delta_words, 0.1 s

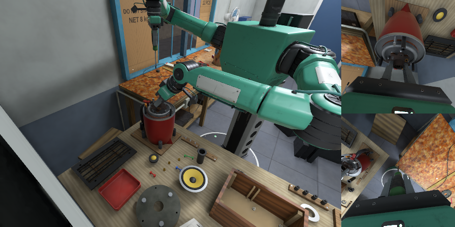R -78 201 876, 0 100 0, -22 0 97, 29. L -35 375 568, -46 82 34, -59 0 -80, 29. Base. Camera 602, 2 61 79, 100 -4 0

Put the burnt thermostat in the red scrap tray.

R right 0 close 29 L right 1 up 2 tipaway 0 close 29 B500500500
